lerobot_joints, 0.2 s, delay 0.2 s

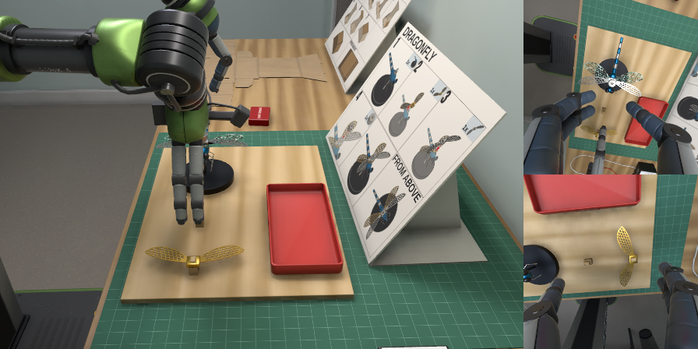R joints 11 5 86 40 -97 83, 492 -226 136, 0 0 -100, -1 -100 0, 126, tips 0 -75 146, 12 74 147, -12 74 147. L joints -38 7 97 -28 -74 -135, 487 -32 212, 0 0 -100, 99 12 0, 42, tips 0 30 145, 12 -29 147, -12 -29 147. Torso joints 821. Base. Camera 569 -835 544, 3 84 -54, 100 -4 0
{"right_j1.pos": 10.5, "right_j2.pos": 5.4, "right_j3.pos": 85.7, "right_j4.pos": 39.7, "right_j5.pos": -97.2, "right_j6.pos": 82.9, "right_grip.pos": 100, "right_thumb_x.pos": 0.0, "right_thumb_y.pos": -74.9, "right_thumb_z.pos": 145.6, "right_index_x.pos": 11.5, "right_index_y.pos": 73.6, "right_index_z.pos": 146.7, "right_middle_x.pos": -11.5, "right_middle_y.pos": 73.6, "right_middle_z.pos": 146.7, "left_j1.pos": -38.0, "left_j2.pos": 6.7, "left_j3.pos": 96.7, "left_j4.pos": -28.1, "left_j5.pos": -74.2, "left_j6.pos": -134.7, "left_grip.pos": 33, "left_thumb_x.pos": 0.0, "left_thumb_y.pos": 30.2, "left_thumb_z.pos": 145.3, "left_index_x.pos": 11.5, "left_index_y.pos": -29.1, "left_index_z.pos": 146.6, "left_middle_x.pos": -11.5, "left_middle_y.pos": -29.1, "left_middle_z.pos": 146.6, "t1.pos": 820.9, "forward.pos": 0.0, "left.pos": 0.0, "turn_left.pos": 0.0}

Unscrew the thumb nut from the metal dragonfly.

{"right_j1.pos": 10.5, "right_j2.pos": 5.4, "right_j3.pos": 85.7, "right_j4.pos": 39.7, "right_j5.pos": -97.2, "right_j6.pos": 82.9, "right_grip.pos": 100, "right_thumb_x.pos": 0.0, "right_thumb_y.pos": -74.8, "right_thumb_z.pos": 145.6, "right_index_x.pos": 11.5, "right_index_y.pos": 73.6, "right_index_z.pos": 146.8, "right_middle_x.pos": -11.5, "right_middle_y.pos": 73.6, "right_middle_z.pos": 146.8, "left_j1.pos": -37.2, "left_j2.pos": 5.8, "left_j3.pos": 95.5, "left_j4.pos": -25.5, "left_j5.pos": -69.8, "left_j6.pos": -139.1, "left_grip.pos": 21, "left_thumb_x.pos": 0.0, "left_thumb_y.pos": 23.7, "left_thumb_z.pos": 143.8, "left_index_x.pos": 11.5, "left_index_y.pos": -23.6, "left_index_z.pos": 145.6, "left_middle_x.pos": -11.5, "left_middle_y.pos": -23.6, "left_middle_z.pos": 145.6, "t1.pos": 820.9, "forward.pos": 0.0, "left.pos": 0.0, "turn_left.pos": 0.0}
